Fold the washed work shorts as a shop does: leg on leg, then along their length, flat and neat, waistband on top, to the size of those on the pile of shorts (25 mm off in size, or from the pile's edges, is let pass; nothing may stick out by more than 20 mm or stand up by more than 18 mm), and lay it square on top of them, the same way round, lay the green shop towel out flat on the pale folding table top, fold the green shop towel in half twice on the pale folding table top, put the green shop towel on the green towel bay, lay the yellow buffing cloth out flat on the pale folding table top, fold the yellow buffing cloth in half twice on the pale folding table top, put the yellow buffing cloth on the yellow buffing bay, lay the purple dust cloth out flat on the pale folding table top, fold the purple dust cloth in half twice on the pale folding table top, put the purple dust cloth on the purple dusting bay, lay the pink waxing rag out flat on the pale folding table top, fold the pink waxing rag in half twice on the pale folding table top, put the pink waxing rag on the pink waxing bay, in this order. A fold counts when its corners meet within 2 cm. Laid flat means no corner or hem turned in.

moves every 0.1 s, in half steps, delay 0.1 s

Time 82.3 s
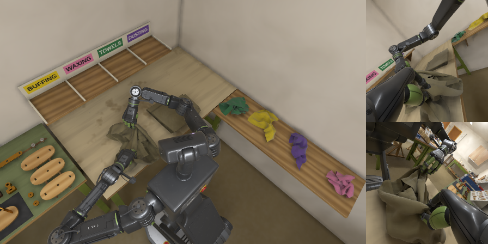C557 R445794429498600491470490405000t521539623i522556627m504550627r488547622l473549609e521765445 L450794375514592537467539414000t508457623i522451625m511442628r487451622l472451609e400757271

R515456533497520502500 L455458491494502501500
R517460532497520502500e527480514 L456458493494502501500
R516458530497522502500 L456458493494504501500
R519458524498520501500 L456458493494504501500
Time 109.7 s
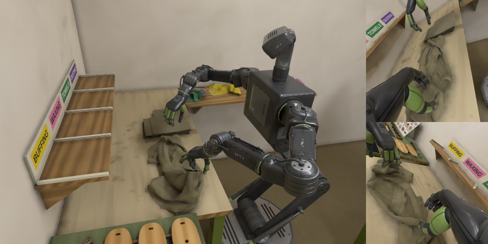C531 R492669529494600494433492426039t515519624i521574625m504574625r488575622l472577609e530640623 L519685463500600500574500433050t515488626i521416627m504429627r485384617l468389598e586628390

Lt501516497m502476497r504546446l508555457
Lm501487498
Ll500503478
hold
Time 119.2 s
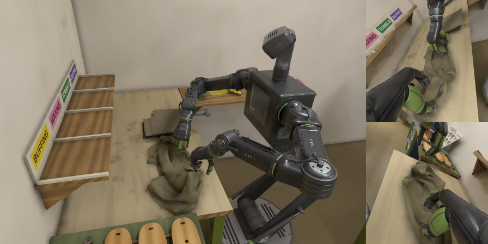C531 R503696509500600500471500404042t515518624i524576625m506575625r490540567l478539559e523653607 L522678453500600500579500439043t515482625i524424626m506424625r490460566l478461560e596626387

R502514501
R502516501
R502516501
R502516501
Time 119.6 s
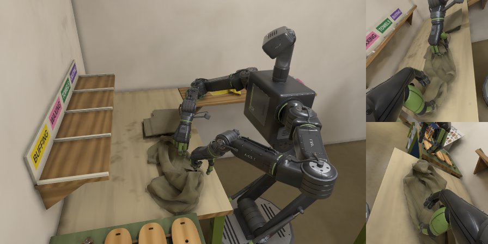C531 R503700509500600500471500404042t515518624i524576625m506575625r490540567l478539559e524655607 L522678453500600500579500439043t515482625i524424626m506424625r490460566l478461560e596626387

R502516501
R502512501
R502508501
hold
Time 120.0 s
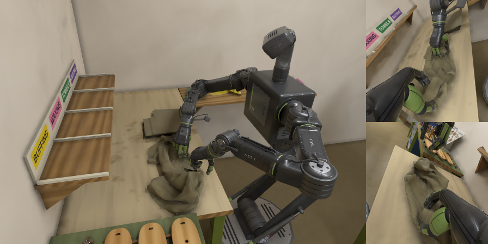C531 R503703509500600500471500404042t515518624i524576625m506575625r490540567l478539559e525656607 L522678453500600500579500439043t515482625i524424626m506424625r490460566l478461560e596626387

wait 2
R499500502t500505500i500496500m500496500
R496504503
R496506503500502500500t500505500i500496500m500496500
R496504503t500504500i500496500m500496500
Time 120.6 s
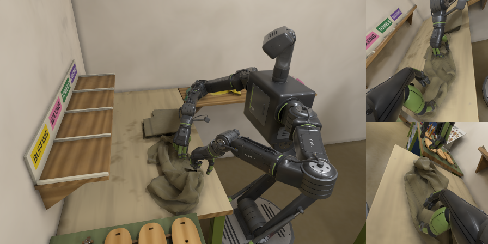C531 R503703509500600500471500404036t515521624i524573625m506573625r490540567l478539559e525657607 L522678453500600500579500439043t515482625i524424626m506424625r490460566l478461560e596626387

Rt500504500i500496500m500496500
Ri500496500m500496500
Rt500504500i500496500m500496500
Rt500504500i500496500m500495500
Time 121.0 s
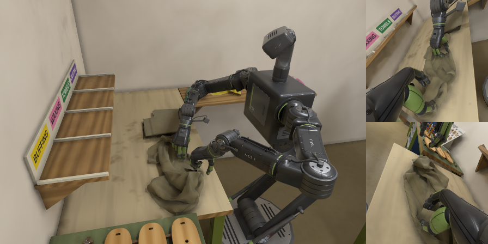C531 R502704509500600500470500405027t515525624i524568625m506568625r490540567l478539559e525657607 L522678453500600500579500439043t515482625i524424626m506424625r490460566l478461560e596626387

Rt500504500i500496500m500495500
Rt500504500i500496500m500495500
Rt500504500i500496500m500495500
Rt500504500i500496500m500495500
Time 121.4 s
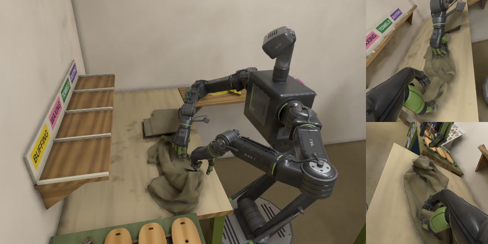C531 R502704509500600500470500405018t515530624i524563625m506563625r490540567l478539559e525657607 L522678453500600500579500439043t515482625i524424626m506424625r490460566l478461560e596626387

Rt500504500i500496500m500495500
Rt500504500i500496500m500495500
Rt500505500i500495500m500494500
Rt500505500i500495500m500494500
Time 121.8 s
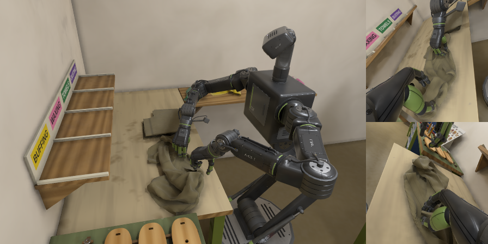C531 R502704509500600500470500405007t515535624i524557625m506557626r490540567l478539559e525657607 L522678453500600500579500439043t515482625i524424626m506424625r490460566l478461560e596626387

Rt500505500i500495500m500494499
Rt500505500i500495500m500493499
Rt500507500i500494500m500493499
Rt500506499i500493498
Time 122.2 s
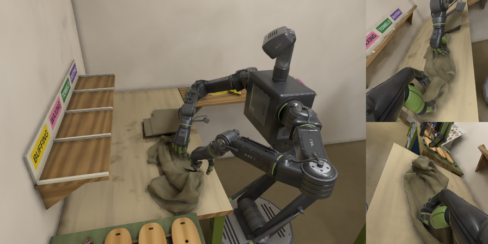C531 R502704509500600500470500405001t515537625i524553626m506553627r490540567l478539559e525657607 L522678453500600500579500439043t515482625i524424626m506424625r490460566l478461560e596626387

Rt501519493i497491496m499490494r500500498
Rt503535484i495485493m498482489r500500497l501500498
Rt505546475i493481490m496477485r500500497
Rr500500497l501500497
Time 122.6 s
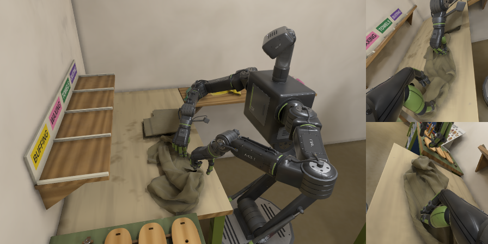C531 R502704509500600500470500405000t515537626i523549625m507551627r490540565l479540559e525657607 L522678453500600500579500439043t515482625i524424626m506424625r490460566l478461560e596626387

Rt506545476m497478486r500500497
Rr500500497l500500498
R503494504499500502500r500500497l500500498
R504482506496498503500i493480490l500500498
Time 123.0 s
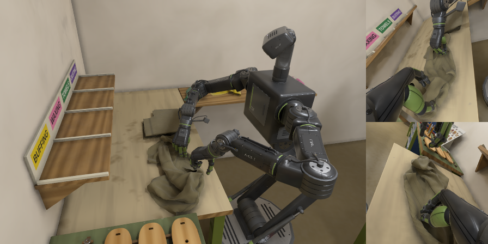C531 R502704509500600500470500405000t515538626i524550625m507551627r490540561l479540555e525657607 L522678453500600500579500439043t515482625i524424626m506424625r490460566l478461560e596626387

R504468509495498502500r500501497l500501498
R506456514495496502500l500501498
R508448520492496503500r500501498l500501498
R512442524489494504500r499501498l500501498
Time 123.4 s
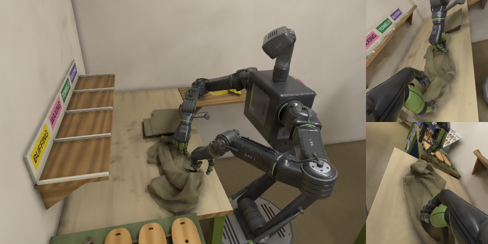C531 R503698511499600497472496404000t515538626i524550626m507551627r490541558l479541553e526655610 L522678453500600500579500439043t515482625i524424626m506424625r490460566l478461560e596626387

R512442529489494504500
R511444532490494502500r500501499
R509446536488494501500r500502499
R510448539488492501500
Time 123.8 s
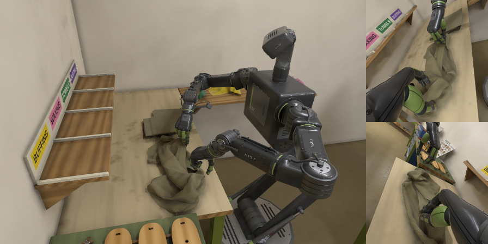C531 R505685517497599488476487404000t515538626i524550626m507551627r490542556l478542551e531648621 L522678453500600500579500439043t515482625i524424626m506424625r490460566l478461560e596626387

R508448542490492502500
R505448543489494504500
R505448543487494503500
R507450544488492501500
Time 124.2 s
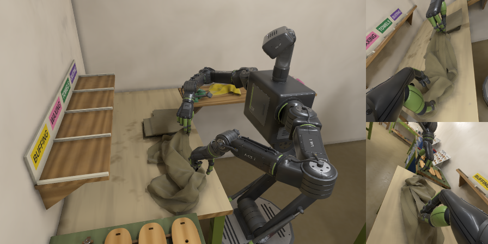C531 R507674526495598479482479404000t515538626i524549625m507551627r490543556l478542551e538642630 L522678453500600500579500439043t515482625i524424626m506424625r490460566l478461560e596626387

R508450542490492502500
R507446539490494502500
R508444538488494501500
R509444536488494501500
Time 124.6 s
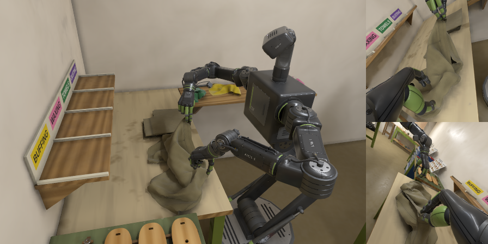C531 R508663534495596471487470405000t515538626i524549625m507551627r490543556l478542551e546637637 L522678454500600500579500439043t515482625i524424626m506424625r490460566l478461560e596626387

R509444536488494501500
R508444533488494501500
R508444533488494501500
R507444530489494499500
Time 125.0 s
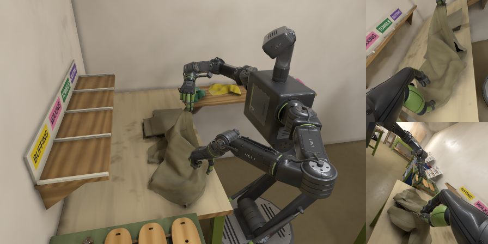C531 R509652541496593463491463407000t515538626i524549625m507551627r490543556l478542551e552633641 L522678454500600500579500439043t515482625i524424626m506424625r490460566l478461560e596626387

R507446530491494500500
R506450528490494502500
R506456523491496500500
R504466518494498499500
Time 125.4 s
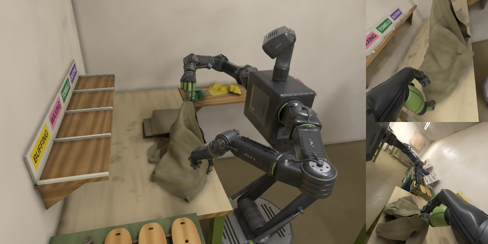C531 R510641547497590456495456410000t515539626i524549625m507551627r490543556l478542551e557630644 L522678454500600500579500439043t515482625i524424626m506424625r490460566l478461560e596626387

R504476509496498500500
R503488504
hold
hold
